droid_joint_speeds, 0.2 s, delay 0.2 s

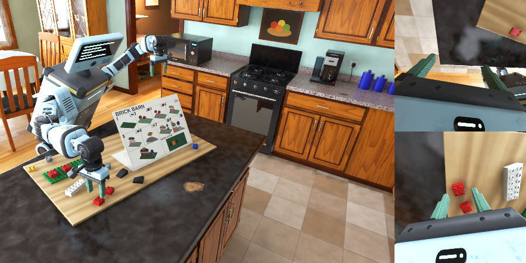R joints -47 119 75 42 96 -95 -95, 519 -663 72, 0 0 -100, -97 26 0, 54. L joints 162 47 -104 87 -59 110 14, 470 302 293, 0 0 -100, -47 -88 0, 110. Torso joints 405. Base. Camera 1025 -1449 831, -13 87 -47, 98 18 7

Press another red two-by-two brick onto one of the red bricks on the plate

[-0.14, -0.03, -0.02, 0.04, 0.06, 0.16, 0.01, 0.51, 0.00, 0.00, 0.00, 0.01, 0.00, 0.00, 0.00, 0.00, 0.000, 0.000, 0.000, 0.00]
